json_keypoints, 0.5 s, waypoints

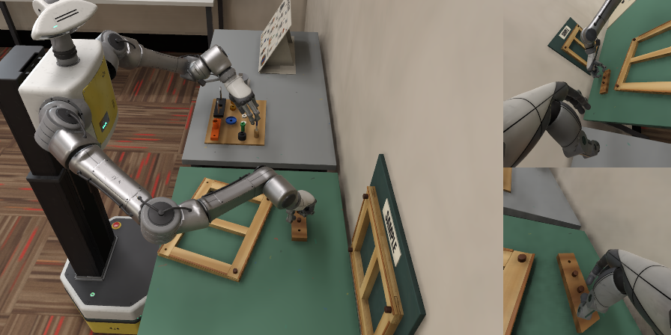R 779 -219 56, -1 1 -100, 74 67 0, 8, tips 17 33 122, 18 69 123, 7 47 80, -11 43 71. L 596 114 218, 30 7 -95, -62 78 -14, 63, tips 12 -11 134, 26 -91 136, 7 -90 135, -11 -43 71. Base. Camera 656 -1121 1137, -3 72 -69, 100 4 1
{"right": {"points": [780.0, -219.6, 175.7, 768.1, -228.4, 55.7, 789.1, -209.3, 55.6], "thumb": [16.8, 33.0, 122.2], "index": [18.0, 68.6, 123.5], "middle": [6.7, 46.6, 80.1], "ring": [-10.7, 43.4, 71.2]}, "left": {"points": [560.3, 105.0, 332.6, 570.8, 145.8, 212.8, 622.0, 81.2, 224.2], "thumb": [12.2, -11.2, 133.6], "index": [25.6, -90.8, 135.6], "middle": [6.9, -90.5, 135.2], "ring": [-10.6, -43.4, 71.0]}, "base": [0.0, 0.0, 0.000]}

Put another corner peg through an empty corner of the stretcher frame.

{"right": {"points": [788.1, -210.8, 164.2, 776.8, -220.1, 44.3, 798.2, -201.2, 44.2], "thumb": [17.2, 32.9, 122.2], "index": [17.8, 68.2, 123.4], "middle": [6.5, 46.9, 80.5], "ring": [-10.7, 43.2, 71.1]}, "left": {"points": [559.8, 104.5, 332.8, 570.3, 145.6, 213.0, 621.6, 80.6, 224.5], "thumb": [11.9, -11.7, 133.5], "index": [25.6, -91.0, 135.6], "middle": [6.9, -90.6, 135.3], "ring": [-10.6, -43.5, 70.7]}}
